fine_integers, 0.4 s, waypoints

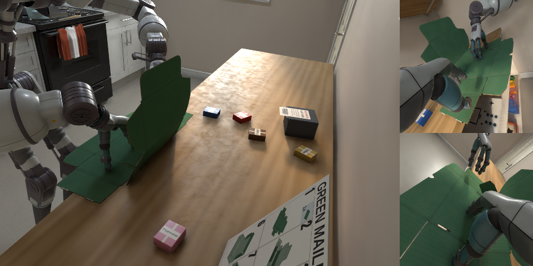R 616 -177 871, 18 1 -98, 7 100 2, 116, tips 23 -11 151, 30 121 156, 6 130 155. L 543 168 898, 20 -27 -94, -56 76 -34, 60, tips 21 -46 153, 33 -127 155, 3 -125 159. Base. Camera 1086 -780 1416, -29 80 -52, 92 38 7
61615,-17658,87139,1079,29626,255,11581,2272,-1052,15134,2953,12138,15571,575,12999,15461,54297,16805,89845,-9318,28477,-4961,5993,2149,-4550,15278,3301,-12678,15467,274,-12488,15913,0,0,0

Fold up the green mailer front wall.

61567,-17739,86391,1124,29641,206,10062,2635,-787,15244,3053,11538,15671,575,13024,15458,49753,13187,90532,-9200,28028,-6102,6033,2149,-4563,15251,3336,-12848,15398,270,-12508,15912,17,2,0
